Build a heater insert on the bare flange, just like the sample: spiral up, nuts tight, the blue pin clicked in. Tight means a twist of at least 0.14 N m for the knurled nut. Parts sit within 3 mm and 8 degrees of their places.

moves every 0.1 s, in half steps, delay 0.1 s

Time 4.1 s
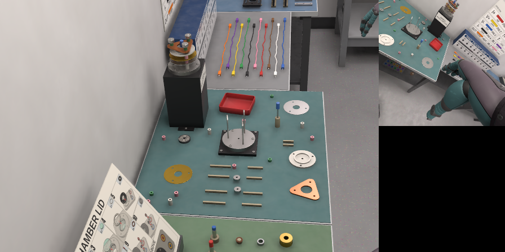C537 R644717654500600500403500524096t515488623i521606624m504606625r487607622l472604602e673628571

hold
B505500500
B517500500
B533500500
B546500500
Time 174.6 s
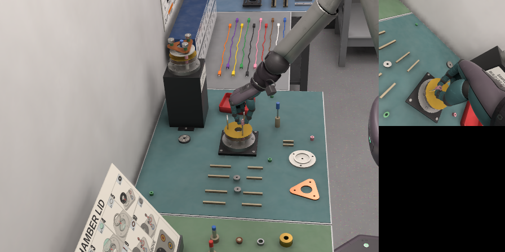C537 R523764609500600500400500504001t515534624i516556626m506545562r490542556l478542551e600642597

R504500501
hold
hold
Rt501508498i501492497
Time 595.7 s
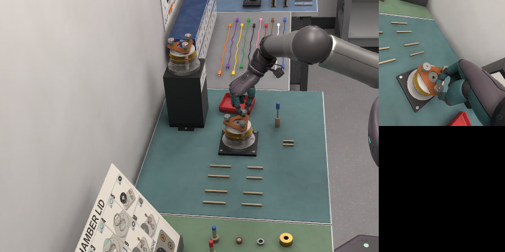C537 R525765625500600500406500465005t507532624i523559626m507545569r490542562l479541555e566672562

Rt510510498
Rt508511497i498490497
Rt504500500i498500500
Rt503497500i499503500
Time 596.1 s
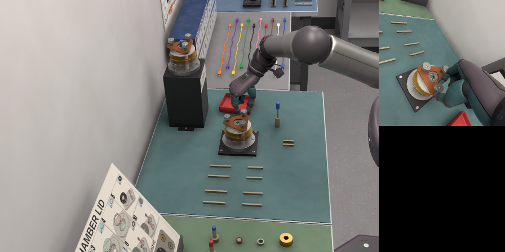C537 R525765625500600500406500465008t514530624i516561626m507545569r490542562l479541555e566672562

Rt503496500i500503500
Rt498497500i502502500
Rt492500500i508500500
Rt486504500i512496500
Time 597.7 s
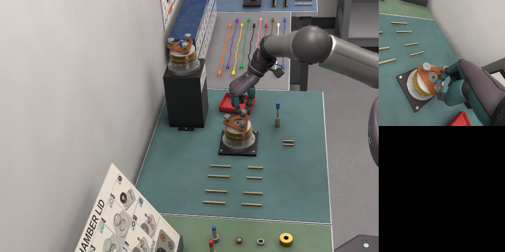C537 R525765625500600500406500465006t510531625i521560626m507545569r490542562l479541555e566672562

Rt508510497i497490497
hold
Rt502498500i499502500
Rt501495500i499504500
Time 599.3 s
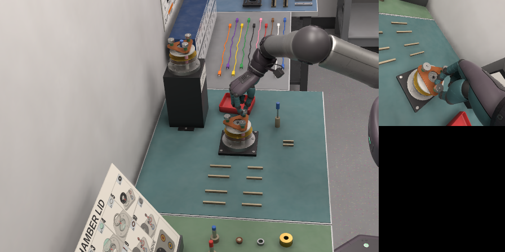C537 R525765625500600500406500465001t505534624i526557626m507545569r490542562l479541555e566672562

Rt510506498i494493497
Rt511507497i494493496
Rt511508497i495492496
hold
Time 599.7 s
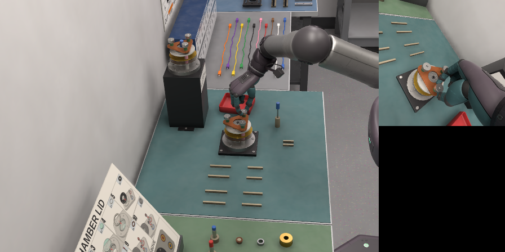C537 R525765625500600500406500465006t510531624i520560626m507545569r490542562l479541555e566672562

Rt508510497
Rt504499500i498501500
Rt503496500i498504500
Rt501496500
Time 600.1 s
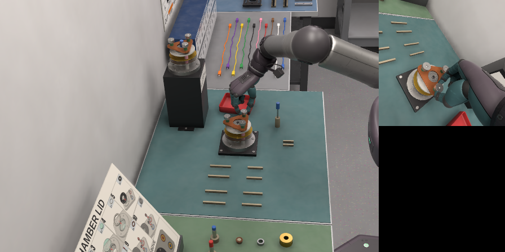C537 R525765625500600500406500465009t516529624i516562625m507545569r490542562l479541555e566672562

Rt496497500i503502500
Rt490500500i509500500
Rt486504500i513496500
Rt488507500i512494500
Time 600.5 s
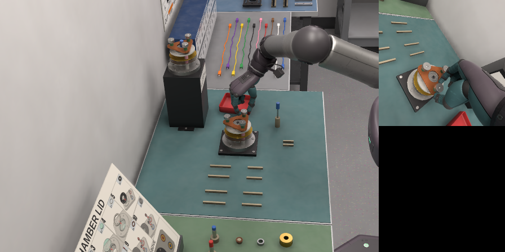C537 R525765625500600500406500465013t510526624i521564625m507545569r490542562l479541555e566672562

Rt495508500i505493500
Rt503509499i498491498
Rt508510499i494489497
Rt509507500
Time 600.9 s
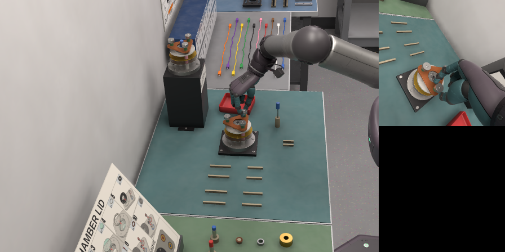C537 R525765625500600500406500465000t503535624i528556625m507545569r490542562l479541555e566672562

Ri495493498
Rt508506499
Rt509506498i495493497
Rt510506498i495493497
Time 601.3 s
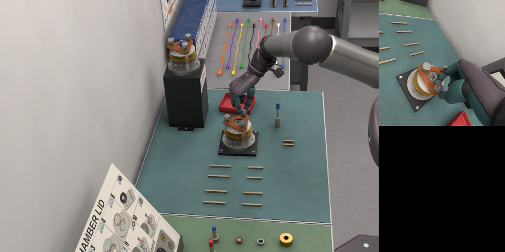C537 R525765625500600500406500465001t505534625i526557626m507545569r490542562l479541555e566672562

Rt511506497i494493496
Rt511507497i494492496
Rt511509497i495491496
Ri497490497
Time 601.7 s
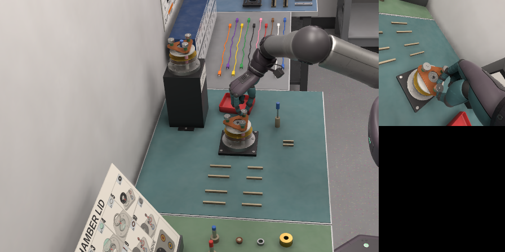C537 R525765625500600500406500465007t511530624i519560625m507545569r490542562l479541555e566672562

Rt505500500i498500500
Rt503498500i499502500
Rt502496500i499504500
Rt498497500i501503500
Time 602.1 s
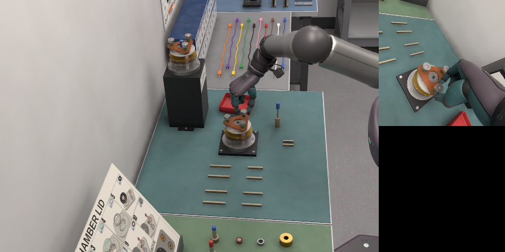C537 R525765625500600500406500465010t517528624i515563626m507545569r490542562l479541555e566672562

Rt492499500i506501500
Rt487503500i512497500
Rt486506500i513494500
Rt492507499i508493499
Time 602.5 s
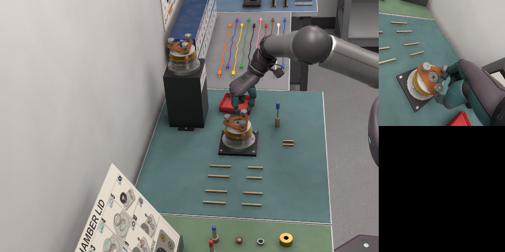C537 R525765625500600500406500465011t507528624i524563626m507545569r490542562l479541555e566672562

Rt500508499i501492498
Rt506510499i495490497
Rt508510499i494490497
Rt508506500i495493498
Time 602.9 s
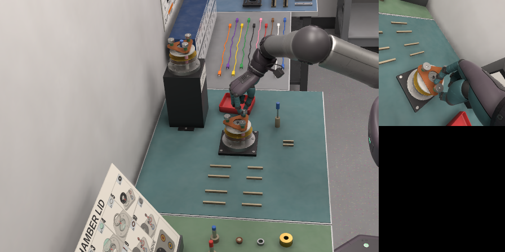C537 R525765625500600500406500465000t504535624i528556625m507545569r490542562l479541555e566672562

hold
Rt509506499i495493498
Rt510506498i495493497
Rt511506498i494493497
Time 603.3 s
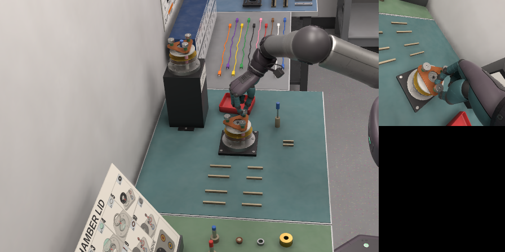C537 R525765625500600500406500465002t505534624i525557626m507545569r490542562l479541555e566672562

Rt511507497i494492496
Rt511508497i495492496
Rt510510497i497491497
hold
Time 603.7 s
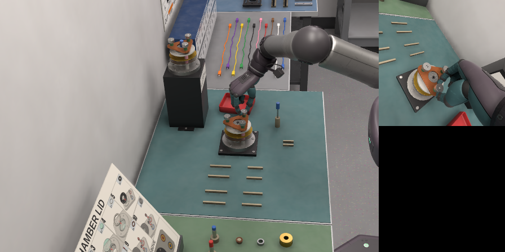C537 R525765625500600500406500465007t512530624i518560625m507545569r490542562l479541555e566672562

Rt504499500i498501500
Rt503496500i498504500
Rt502496500
Rt496497500i504502500
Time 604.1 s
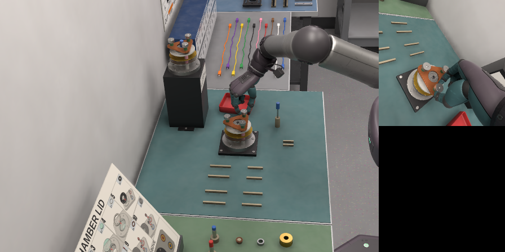C537 R525765625500600500406500465011t516528624i515563626m507545569r490542562l479541555e566672562

R502500501t489501500i510499500
Rt485505500i513495500
Rt489507500i511493500
Rt496508500i504493499
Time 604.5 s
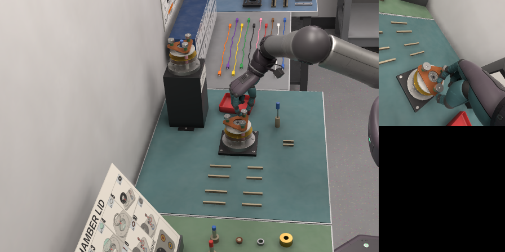C537 R525765625500600500406500465009t504529624i527561626m507545569r490542562l479541555e566672562

Rt504510499i497491498
Rt508510499i494490497
Rt509506500i495492498
Rt508505499
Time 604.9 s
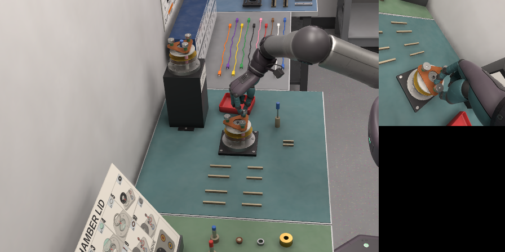C537 R525765625500600500406500465000t504535624i527556625m507545569r490542562l479541555e566672562

Rt508505499i495493497
Rt509505498
Rt510506498i494494496
Rt511507498i494493497
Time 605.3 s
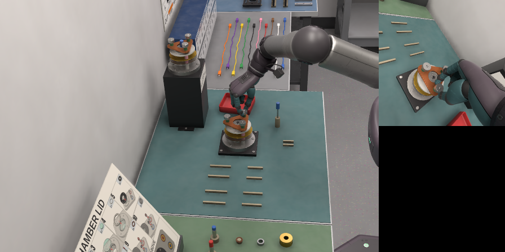C537 R525765624500600500406500465002t505533624i524557626m507545569r490542562l479541555e566672562

Rt511508498i494492497
Rt511509497i496491497
Rt510510497
Rt506509497i500491497
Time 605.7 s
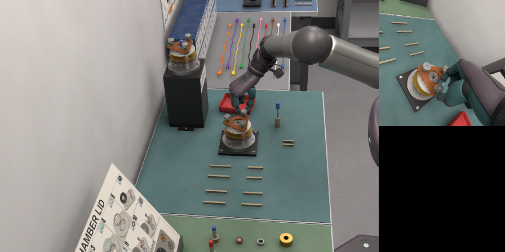C537 R525765625500600500406500465007t512530624i517560626m507545569r490542562l479541555e566672562

Rt504504498i500496498
Rt503497500i499503500
Rt503496500i498504500
hold
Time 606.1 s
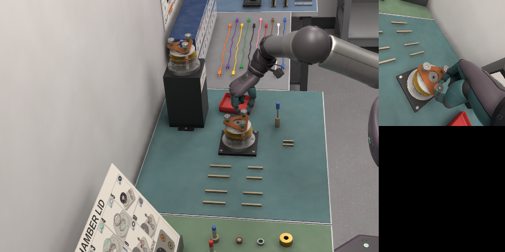C537 R525765625500600500406500465010t516528624i516562626m507545569r490542562l479541555e566672562

Rt500498500
Rt499499500i500501500
Ri501501500
Ri500501500m500500501l500500501
Rt499501500i500501500m500499504r500499503l500499503
Ri499502500l500498503
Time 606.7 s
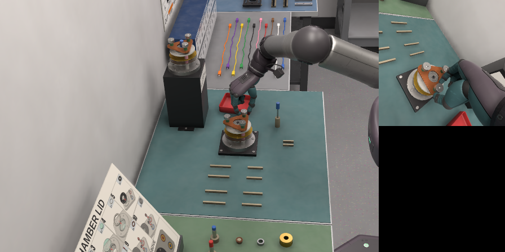C537 R525765625500600500406500465014t516526624i515565626m507544570r490541563l479540556e566672562

Rt499497501i500505500m499499504r500499503l500499503
R502496501500498500500
R502494501500494500500t500496500i500504500
R502486501500486500500i500503500
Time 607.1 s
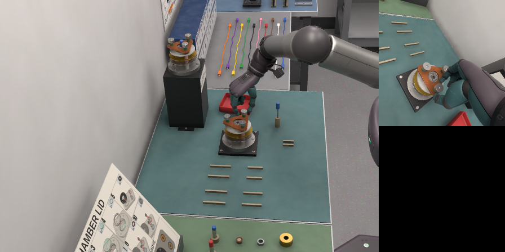C537 R525764625500600500407500464018t515523625i515570626m506543574r490540566l479539559e566672563

R504480501500476500500
R504478501500470500500t500499500
R504478501500466500500
R504480499500464500500e496504522
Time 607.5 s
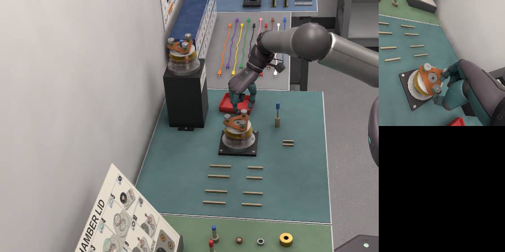C537 R525761625500600500414500449021t515521624i516572626m506543574r490540566l479539559e566671566

R506482502499464502500e494506521
R504486501500470500500
R504488501498478499500
R504492499498486499500
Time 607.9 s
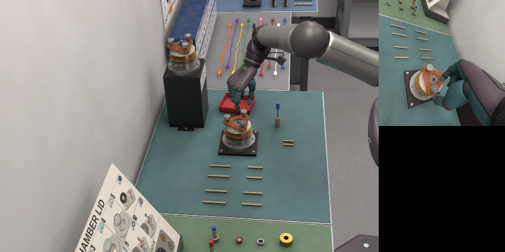C537 R526758625500600500425500434021t515521624i515572626m506543574r490540566l479539559e566672569

hold
hold
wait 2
Rt500497500i500505500m500500503
Rt500488501i501513501m499503518
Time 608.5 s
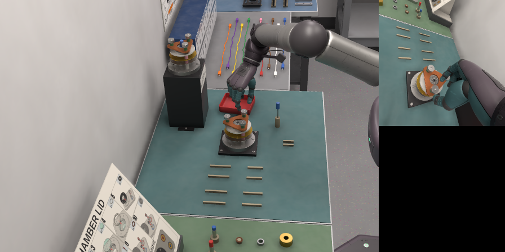C537 R526758625500600500427500431022t515521624i516573626m506543575r490540566l479539559e566672570

Rt500477501i504525500m499524541
Rt500471499i505524499m499547545
Ri506519498m501558531
Rt500488497i505510498m501537510
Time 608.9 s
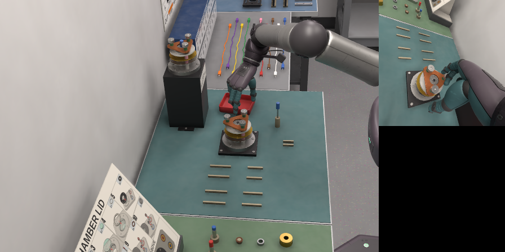C537 R526758625500600500427500432086t515492624i521601625m505586625r490540566l479539559e566672570

Ri503505499m501521501
hold
Rt500499500
hold
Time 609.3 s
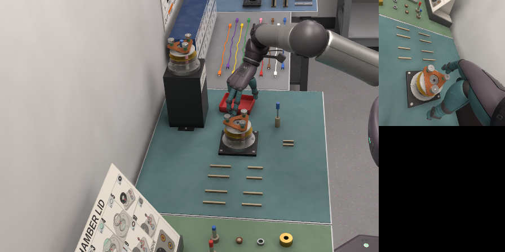C537 R526758625500600500427500432096t515488623i524606624m506606626r490540566l479539559e566672570

hold
R502500501t500514501i500492501m500492499
Rt500512501i500488501m500488499
R502502501t500514501i500487501m500489500
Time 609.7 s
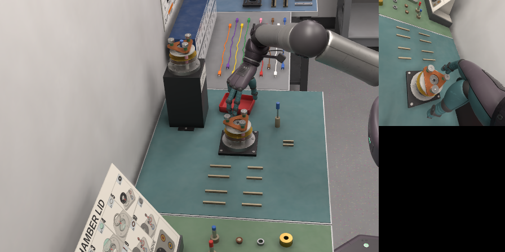C537 R526758625500600500427500432086t515498624i523598626m506599625r490540566l479539559e566672570

R502504501t500512500i500489500m501487500
R502506501t500513500i500488500m501488500
R502508501t500512500i500490500m500488500
R502510501t500511500i500489500m500488500
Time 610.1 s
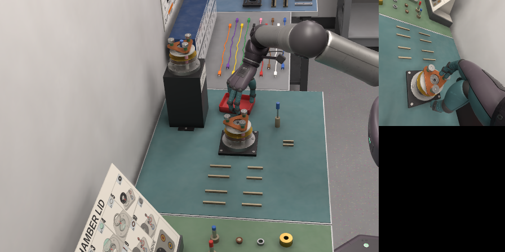C537 R526759625500600500427500432057t515512624i523583626m507584625r490540566l479539559e565672570

R502514501t500509500i500489500m500488500
R502516501t500502500i500498500m500499500
R504518501t500501500i500496500m500496500
R504516501m500499500
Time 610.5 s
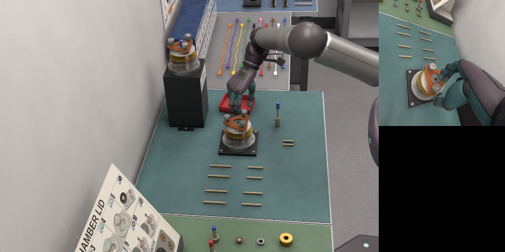C537 R526762625500600500427500432043t515518624i524576626m506577625r490540566l479539559e564673570

R502514501t500505499i500495499m500495499r500500499l500500499
R502510501t500502500i500498500m500499500r500500501l501500500
Rt500506499i500497499m500497499r500500499l500500499
R502502501t500501500i500499500m500500501r500500501l500500501
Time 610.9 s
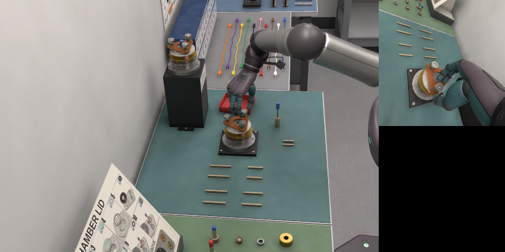C537 R526764625500600499427500432035t515522624i523572625m506573625r490540566l479539559e564674571

Rt500499500i500501500
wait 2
Rt500504500i500496500m500494499
hold
Ri500495500m500494500
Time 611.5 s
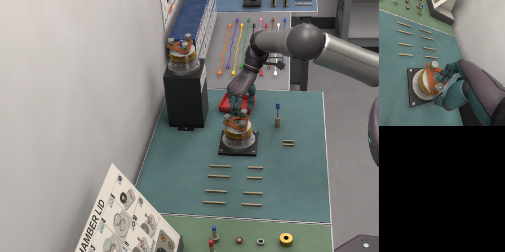C537 R526765625500600500427500432032t515523624i524570625m506570625r490540566l479539560e564674571

Rt500503500i500496500m500496500
Rt500503500i500496500m500496500
Rt500503500i500495500m500495500
Rt500503500i500495500m500495500
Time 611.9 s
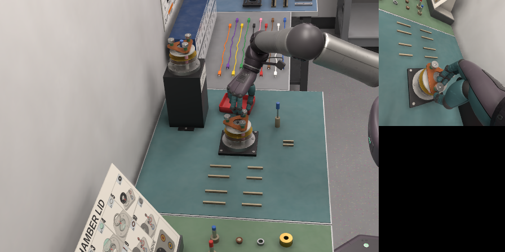C537 R526765625500600500427500432022t515527624i524565625m506564625r490540566l479539560e564674571

Rt500503500i500495500m500495500
Rt500504500i500499500m500500499
Ri500501500m500501500
Rt500505499i499496499m500496499r500500499
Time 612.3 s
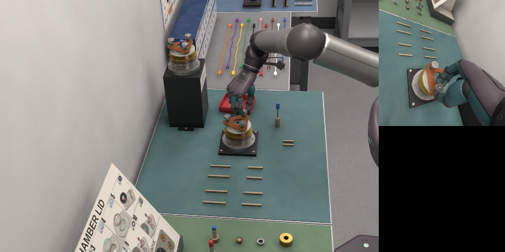C537 R526765625500600500427500432017t515531624i524563626m507563625r490540566l479539560e564674571

Rt501515495i499489497m499489496r500500497l500500498
Rt503525490i498484494m499484493
Rt503528488i497484494m499484492r500500497l501500497
Rt503528488i497484494m499484493r500500497
Rr500500497l501501497
Rr500500497
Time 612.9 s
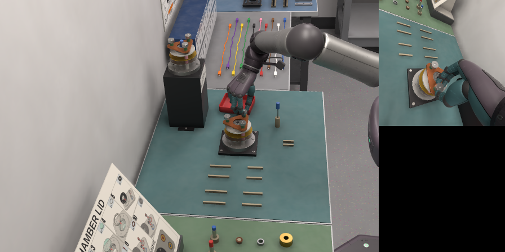C537 R526765625500600500427500432012t514533624i524560625m506560625r490540562l479539557e564674571

Rt505527488r500500497l500500498
Rl500500498
Rr500501497l500500498
hold
Rl500501498
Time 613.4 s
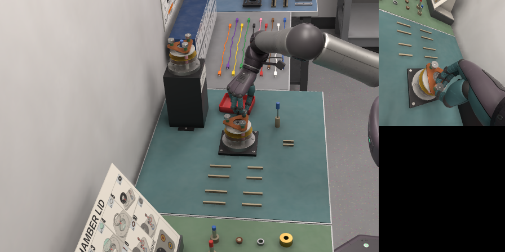C537 R526765625500600499427500431012t514533623i525560625m506559625r490541558l479540553e564674571

R504498499500504500500
R504498499500508500500i496483493r499501499e500502489
R504498499500514500500e500502487
R504498499500516500500
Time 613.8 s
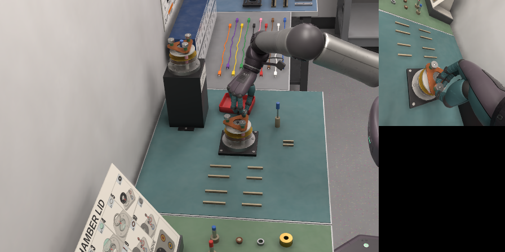C537 R526765625500600499424500434012t514533623i524560625m506560626r490542557l478541551e564674570

R504498499500516500500r500502499l500501499
R504498499500516500500
R504498499500516500500
R504498499500518500500
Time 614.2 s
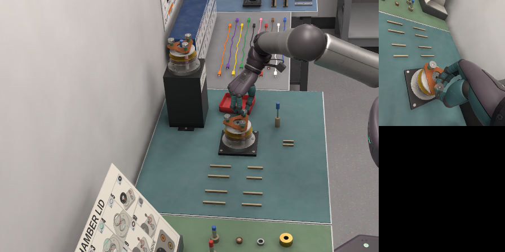C537 R526765625500600499418499442012t514533623i524560625m506560626r490543556l478542551e565673568

R504498499500518500500t507527489m499484492
R504498499500516500500
R504498501500516500500
R504498501500516500500
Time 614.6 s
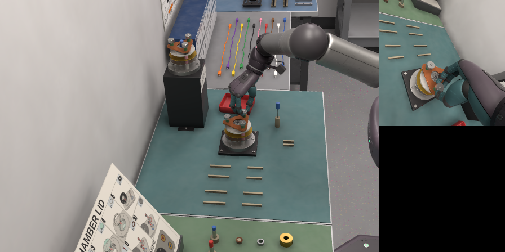C537 R526765625500600499413499451012t515532624i523560625m505559625r490543556l478542551e565672566

R504498501501518498500e500500483
R504498499500518500500e501502481
R504498499500518500500
R504498499500516500500
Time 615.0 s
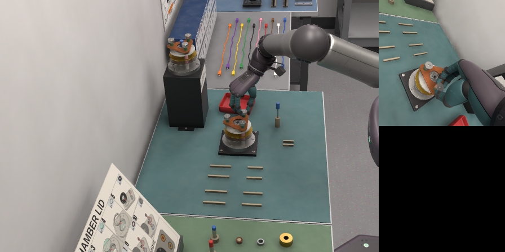C537 R526765625500600499408500460012t515532624i523560625m504558625r490543556l478542551e566672564

R504498499500516500500
R504498499500516500500
R504498499500516500500
R504498499500518500500
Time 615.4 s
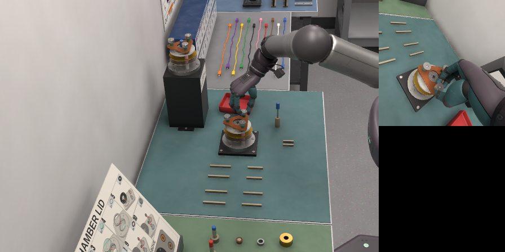C537 R526765625500600500405500469012t515532624i523560625m504558625r490543556l478542551e567671562

R504498499500514500500
Rt504528489i497482493m501486493
hold
hold
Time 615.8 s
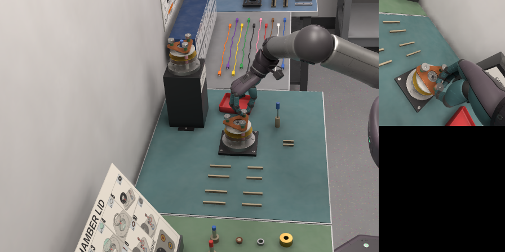C537 R526765625499600500403499474012t515532624i523561626m506559625r490543556l478542551e567671560

R504498499500510500500
R504498499500516500500
R504498499500522500500
R504498499500522500500
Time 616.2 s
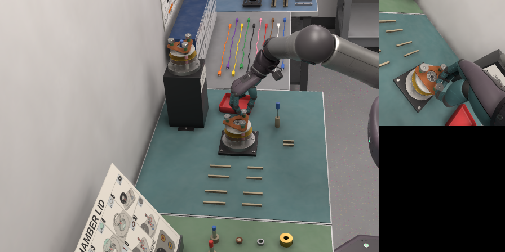C537 R526765625499600500402499482012t515532624i523560625m506559625r490543556l478542551e568670559

R504498499500524500500e503502475
R504498499500524500500
R504498499500524500500
R504498499500524500500
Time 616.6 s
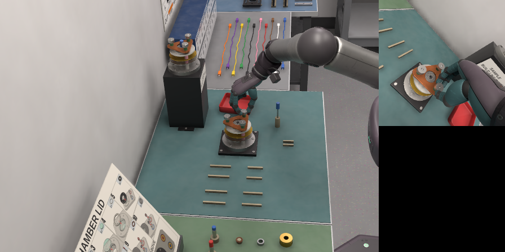C537 R526765625499600500400499496012t515532624i523560625m506559625r490543556l478542551e569670555

R504498499500522500500
R504498499500522500500
R504500499500524500500
R504498499500524500500
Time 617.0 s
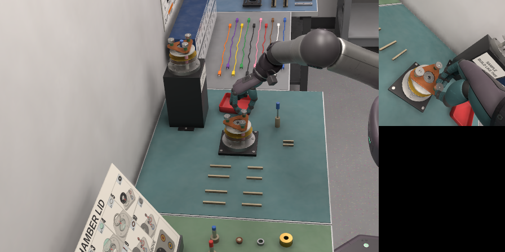C537 R526765625499600500400499509012t515532624i523560625m506559625r490543556l478542551e570669551

R504498499500524500500
R503498499500524500500e507506475
R503498499498524499500e505508474
R503498499500524500500e507506475
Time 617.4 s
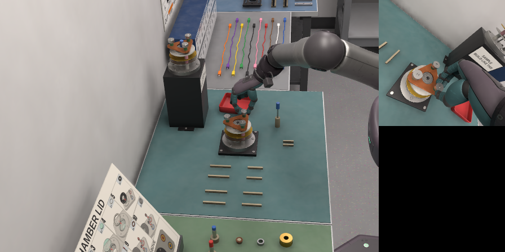C537 R526765625499600500403499524012t514532624i523560625m507559626r490543556l478542551e571670547

R503498499500522500500e508502477
R503498499500522500500e508502477
R503498499500522500500
R503498499500522500500
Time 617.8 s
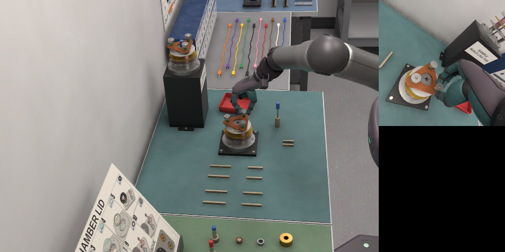C537 R526765625499600500407499537012t514532624i523560625m507559625r490543556l478542551e573670544

R503498499500516500500
hold
hold
hold
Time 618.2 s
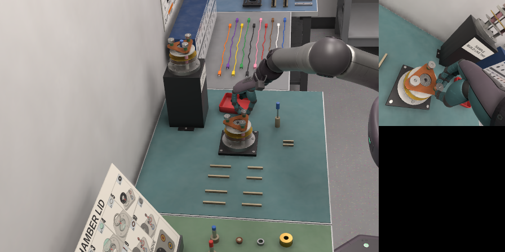C537 R526765625499600500410499543012t514532624i523560625m507559626r490543556l478542551e573670542

R503498499500508500500
R503498499500516500500
R503498499500522500500
R503498499500524500500
R503498499500524500500t506528488
